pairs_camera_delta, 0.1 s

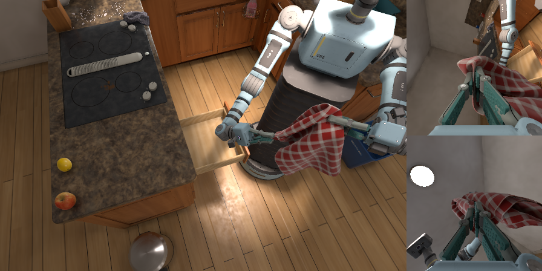R 236 5 787, 64 8 -77, 36 84 40, 2. L 371 -42 626, -81 -37 45, 38 26 89, 3. Camera 1970, 0 -44 -90

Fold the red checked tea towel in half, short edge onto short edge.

R: position x=-8 y=-6 z=-5 rotation rx=-3.7 ry=-2.3 rz=+4.5 grip=-2 | L: position x=+0 y=+4 z=-2 rotation rx=-0.2 ry=-0.6 rz=-1.3 grip=-3
